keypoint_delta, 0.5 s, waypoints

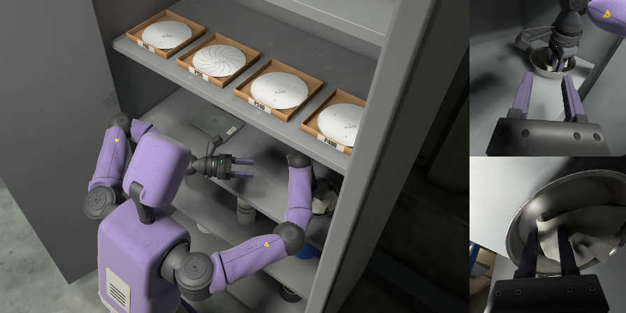R 211 1080 779, 20 98 -1, 90 -18 41, 24. L 40 986 825, 100 5 -5, -5 -1 -100, 37. Camera 1110, 0 75 66, 100 0 0

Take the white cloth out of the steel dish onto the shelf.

R499503500517496507487502493 L500500500
